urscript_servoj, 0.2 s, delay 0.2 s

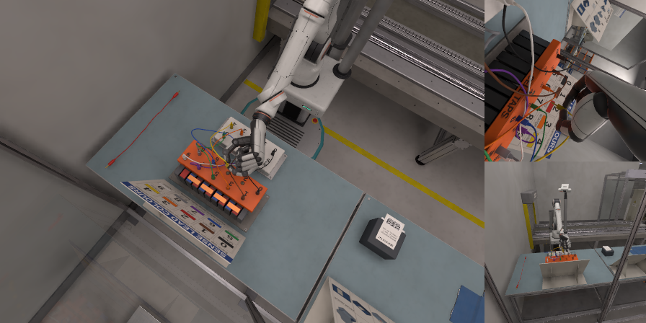R joints 0 3 137 -2 -42 -64, 685 -14 223, 82 -50 -27, 50 86 -6, 0, tips 27 51 155, 27 77 157, 9 64 88, -14 62 79, -31 60 72. Torso joints 525. Base. Camera 943 160 1113, -32 -14 -94, -53 85 5
servoj([0.0067, 0.0568, 2.3892, -0.0262, -0.7284, -1.1256])
rq_move(255)
set_thumb([0.027, 0.051, 0.155])
set_index([0.027, 0.077, 0.157])
set_middle([0.009, 0.064, 0.088])
set_ring([-0.014, 0.062, 0.079])
set_little([-0.031, 0.060, 0.072])
set_torso([0.525])
set_base([0.000, 0.000, 0.0000])

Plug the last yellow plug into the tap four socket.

servoj([-0.0010, 0.0695, 2.4032, 0.0314, -0.8009, -1.2064])
set_thumb([0.029, 0.061, 0.151])
set_index([0.028, 0.070, 0.153])
set_middle([0.009, 0.064, 0.089])
set_ring([-0.015, 0.062, 0.078])
